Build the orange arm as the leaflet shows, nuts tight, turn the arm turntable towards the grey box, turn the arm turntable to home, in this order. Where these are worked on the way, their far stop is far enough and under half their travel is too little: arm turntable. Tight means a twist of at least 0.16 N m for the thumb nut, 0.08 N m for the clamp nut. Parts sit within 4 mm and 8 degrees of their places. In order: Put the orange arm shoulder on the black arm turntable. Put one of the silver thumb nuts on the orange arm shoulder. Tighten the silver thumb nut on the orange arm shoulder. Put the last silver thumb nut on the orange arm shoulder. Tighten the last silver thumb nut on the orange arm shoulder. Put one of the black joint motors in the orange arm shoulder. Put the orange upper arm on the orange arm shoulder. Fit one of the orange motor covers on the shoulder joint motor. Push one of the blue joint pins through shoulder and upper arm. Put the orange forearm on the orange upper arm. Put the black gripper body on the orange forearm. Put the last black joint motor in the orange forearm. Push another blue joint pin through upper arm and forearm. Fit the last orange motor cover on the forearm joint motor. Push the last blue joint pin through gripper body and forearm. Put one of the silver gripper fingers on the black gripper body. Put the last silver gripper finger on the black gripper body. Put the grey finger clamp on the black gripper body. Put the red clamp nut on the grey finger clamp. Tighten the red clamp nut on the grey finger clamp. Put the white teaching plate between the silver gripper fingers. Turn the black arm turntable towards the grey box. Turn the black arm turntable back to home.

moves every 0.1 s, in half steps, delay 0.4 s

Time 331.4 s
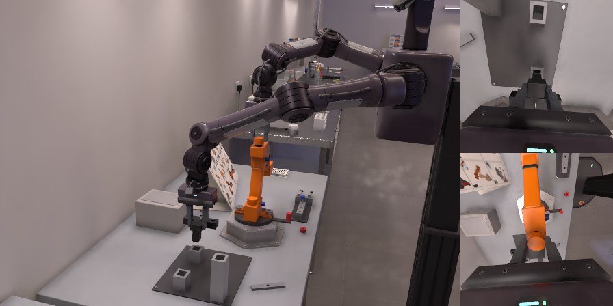C516 R530593607495599484596500472035e593510664 L482649551501600505404500527035e548544530

R504506502
hold
R504498502500500500500
hold
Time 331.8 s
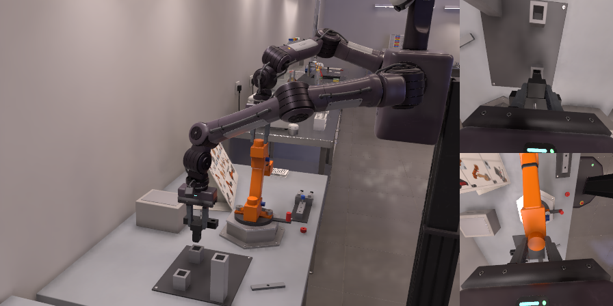C516 R530595607495599484596500472035e593510664 L482649551501600505404500527035e548544530

hold
hold
L506494500
hold
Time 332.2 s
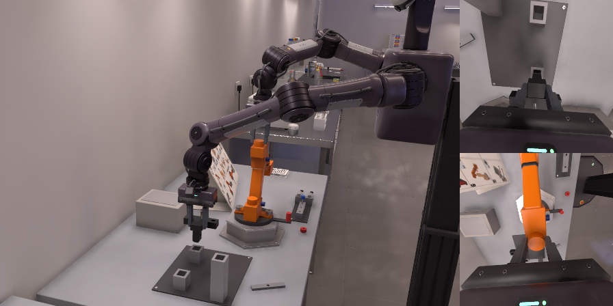C516 R530595607495598483596500472035e593511665 L483649551501600505404500527035e548544530

R504500502502500500516
hold
hold
R506498502
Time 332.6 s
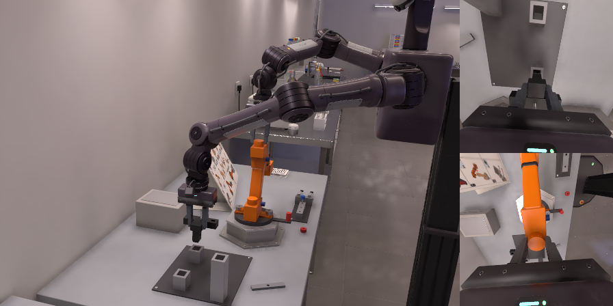C516 R530595607495598483596500472035e593511665 L482649551501600505404500527035e548544530

R506498502
hold
hold
R504480500
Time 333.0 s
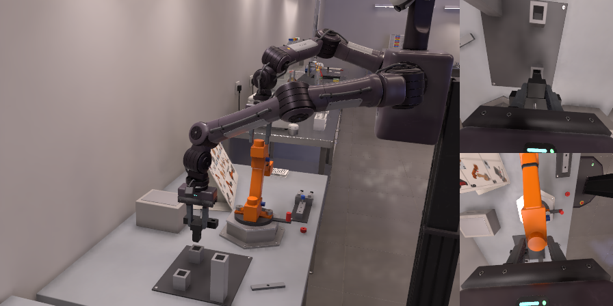C516 R530595607495599484596500472050e593511664 L482649551501600505404500527035e548544530

R506462502500500500503
R519454513500502500500
R538456527502506498495
R559470544506512498500e527476544
